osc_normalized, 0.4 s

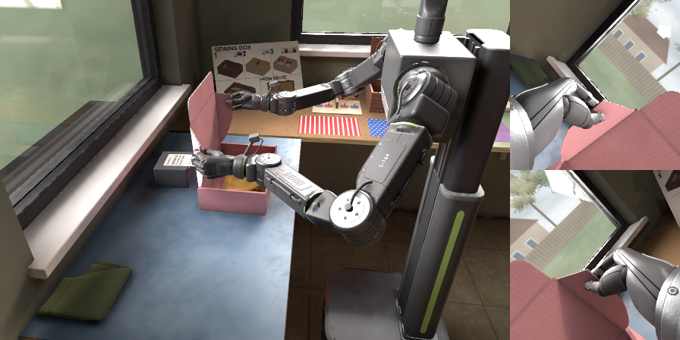R 620 -183 226, 75 66 0, 66 -75 1, 0, tips 14 32 105, 18 44 106, 4 44 105, -11 44 103, -23 46 92. L 616 181 225, 76 -65 0, -65 -76 -1, 0, tips 13 -31 104, 17 -43 105, 4 -44 104, -11 -42 103, -23 -44 92. Base. Camera 295 1093 753, 15 -84 -52, -98 -17 -1

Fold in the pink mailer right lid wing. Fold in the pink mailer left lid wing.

[-0.047, 0.064, 0.001, 0.013, -0.001, -0.176, 0.99, -0.006, -0.002, -0.001, 0.000, 0.000, 0.000, 0.000, 0.000, 0.000, 0.000, 0.000, 0.000, 0.000, 0.000, 0.000, -0.046, -0.071, -0.006, -0.002, -0.002, 0.175, 1.00, 0.000, 0.000, 0.000, 0.000, 0.000, 0.000, 0.000, 0.000, 0.000, 0.000, 0.000, 0.000, -0.005, -0.008, -0.001, 0.000, 0.000, 0.000]
